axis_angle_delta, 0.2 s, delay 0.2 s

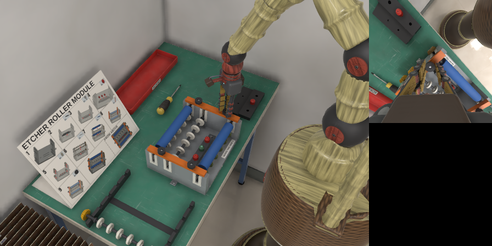R 431 -137 136, 0 0 -100, -73 68 0, 27. Base. Camera 95 818 1232, 31 -57 -76, -88 -48 0

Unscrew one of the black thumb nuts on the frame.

position: 0.1 0.0 0.0; rotation: 0.00 0.00 1.00 49.0; gripper: 1.8
base: 0.0 0.0 0.0
